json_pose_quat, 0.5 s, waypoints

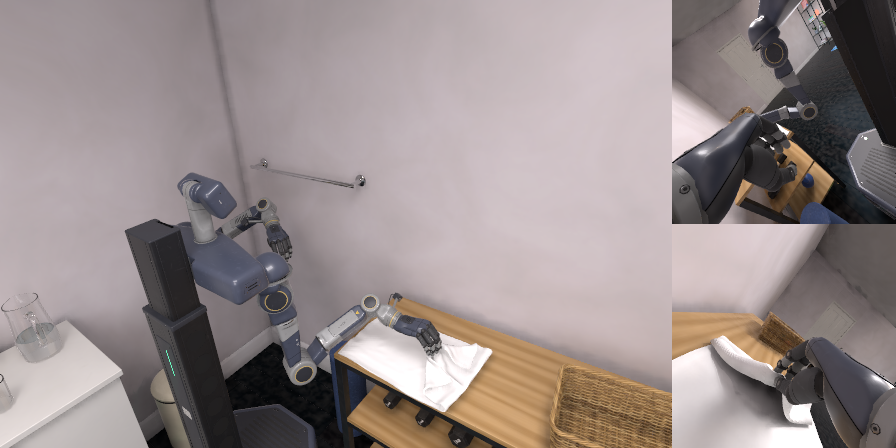R 386 -569 73, 4 -60 -80, 5 -79 60, 0, tips 19 44 122, 26 58 126, 4 56 125, -13 50 122, -27 51 109. L 351 73 215, -17 -29 -94, 47 81 -34, 26, tips 15 -26 124, 21 -67 125, 4 -67 126, -13 -67 122, -28 -70 109. Camera -544 -1021 999, 68 60 -42, 63 -78 -8
{"right": {"position": [0.386, -0.569, 0.073], "rotation": [0.319, 0.947, 0.032, 0.012], "gripper": 0.000, "thumb": [0.019, 0.044, 0.122], "index": [0.026, 0.058, 0.126], "middle": [0.004, 0.056, 0.125], "ring": [-0.013, 0.050, 0.122], "little": [-0.027, 0.051, 0.109]}, "left": {"position": [0.351, 0.073, 0.215], "rotation": [0.044, -0.257, -0.951, 0.165], "gripper": 0.026, "thumb": [0.015, -0.026, 0.124], "index": [0.021, -0.067, 0.125], "middle": [0.004, -0.067, 0.126], "ring": [-0.013, -0.067, 0.122], "little": [-0.028, -0.070, 0.109]}}

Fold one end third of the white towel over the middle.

{"right": {"position": [0.388, -0.531, 0.043], "rotation": [0.318, 0.947, 0.032, 0.011], "thumb": [0.018, 0.067, 0.111], "index": [0.020, 0.039, 0.118], "middle": [0.005, 0.047, 0.121], "ring": [-0.013, 0.051, 0.122]}, "left": {"rotation": [0.045, -0.257, -0.951, 0.165], "gripper": 0.027}}
